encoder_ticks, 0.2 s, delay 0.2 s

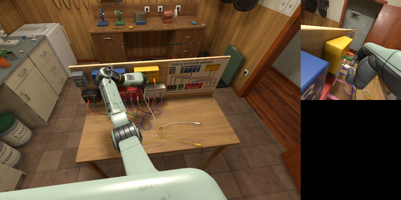R joints -108 52 55 -60 -98 97, 57 741 262, 31 32 -89, 94 0 33, 0, tips 23 41 129, 25 67 131, 8 54 78, -14 51 69. Torso joints 729. Base. Head 83 48. Camera 39 79 847, 8 66 -74, 99 -12 0
821,2634,2672,1365,928,3149,0,23,41,129,25,67,131,8,54,78,-14,51,69,729,0,0,2048,2994,2595

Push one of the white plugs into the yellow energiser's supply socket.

824,2653,2645,1369,924,3148,0,23,45,127,26,63,129,8,54,78,-14,51,69,729,0,0,2048,2994,2595
